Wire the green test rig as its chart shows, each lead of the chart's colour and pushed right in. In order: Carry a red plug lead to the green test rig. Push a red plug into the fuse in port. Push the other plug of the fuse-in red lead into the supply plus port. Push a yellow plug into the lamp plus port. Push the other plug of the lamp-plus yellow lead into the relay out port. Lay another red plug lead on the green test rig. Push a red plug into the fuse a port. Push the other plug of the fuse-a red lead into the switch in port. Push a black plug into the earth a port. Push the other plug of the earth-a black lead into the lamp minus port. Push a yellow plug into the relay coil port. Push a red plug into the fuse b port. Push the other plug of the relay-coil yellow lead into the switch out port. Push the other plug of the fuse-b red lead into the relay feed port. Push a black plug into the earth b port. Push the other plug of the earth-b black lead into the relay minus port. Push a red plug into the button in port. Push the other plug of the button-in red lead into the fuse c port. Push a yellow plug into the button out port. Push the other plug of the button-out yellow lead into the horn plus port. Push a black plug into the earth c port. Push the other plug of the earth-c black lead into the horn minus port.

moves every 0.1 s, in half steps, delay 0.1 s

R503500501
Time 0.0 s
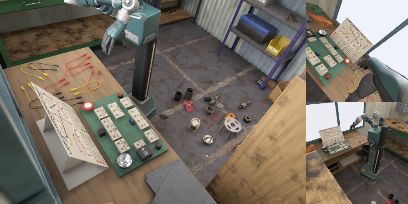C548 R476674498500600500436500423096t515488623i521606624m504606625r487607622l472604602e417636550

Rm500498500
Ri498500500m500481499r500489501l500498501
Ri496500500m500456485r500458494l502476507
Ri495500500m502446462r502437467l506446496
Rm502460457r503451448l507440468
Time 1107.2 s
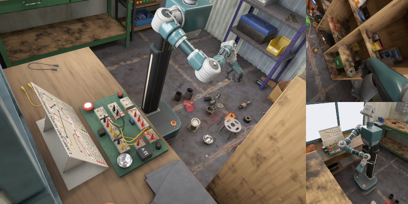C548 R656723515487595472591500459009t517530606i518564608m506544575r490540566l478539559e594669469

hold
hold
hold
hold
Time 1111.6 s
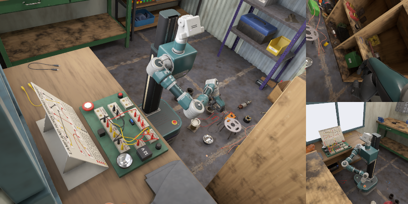C548 R657802516488595472592500461009t517530606i518564608m506544575r490540566l478539559e595747470

R498542501e499544498
R500546500e500546500
R500544500e500544500
R500544500e500544500
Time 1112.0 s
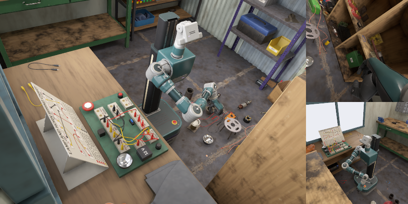C548 R657811516488595472592500461009t517530606i518564608m506544575r490540566l478539559e595756470

R499542503e500544500
R499538503e500542500
R499530503e501538497
R500524500e501530497
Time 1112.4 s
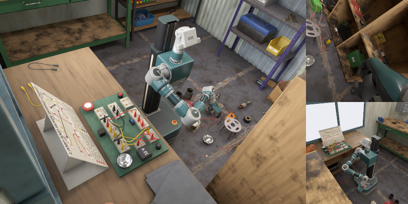C548 R657820517488595472592500461009t517530606i518564608m506544575r490540566l478539559e595765470

R500516500
R500508500
hold
R498504501
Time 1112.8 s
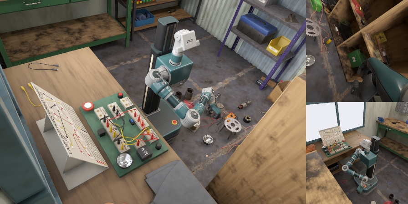C548 R657822516488595472592500461009t517530606i518564608m506544575r490540566l478539559e595769470

hold
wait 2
R500502500
R500508500e500512500
R500518500e500522500
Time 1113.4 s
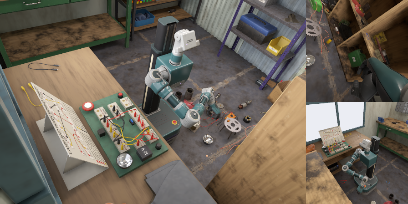C548 R657823516488595472592500461009t517530606i518564608m506544575r490540566l478539559e595770470

R499528503e500532500
R499538503e500538500
R499548503e500546500
R500556500e498552501
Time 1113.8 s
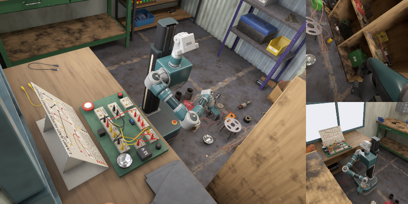C548 R657828517488595472592500461009t517530606i518564608m506544575r490540566l478539559e595775470

R500554500e498550501
R500548500e498546501
R500540500e500540500
R500538500e499540498
